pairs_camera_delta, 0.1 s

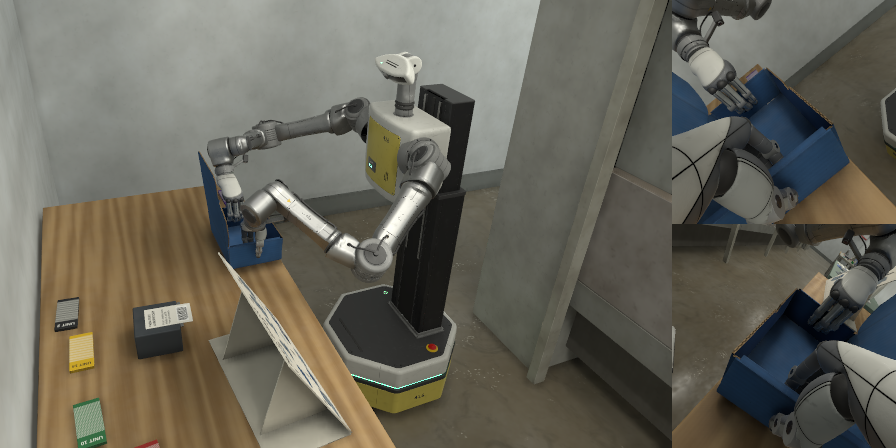R -344 -27 1920, -7 84 54, 42 52 -75, 4, tips 17 41 133, 24 61 135, 6 61 134, -11 61 131. L -244 88 1725, -3 89 46, 35 44 -83, 4, tips 18 -44 132, 25 -64 135, 6 -63 134, -11 -62 131. Base. Camera 1009, 5 -86 -50

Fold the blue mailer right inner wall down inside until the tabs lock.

R: position x=+0 y=-1 z=+0 rotation rx=+0.4 ry=+0.6 rz=+0.5 grip=-3 thumb thumb_x=+3 thumb_y=+29 thumb_z=-14 index index_x=-2 index_y=-18 index_z=-8 middle middle_x=+0 middle_y=-6 middle_z=-3 ring ring_x=+0 ring_y=-3 ring_z=-1 | L: position x=+0 y=-1 z=-1 rotation rx=+0.0 ry=+0.6 rz=+0.1 grip=-4 thumb thumb_x=+1 thumb_y=-29 thumb_z=-14 index index_x=-2 index_y=+17 index_z=-7 middle middle_x=+0 middle_y=+7 middle_z=-3 ring ring_x=+0 ring_y=+2 ring_z=+0 | base forward=+0 left=+0 turn_left=+0.0
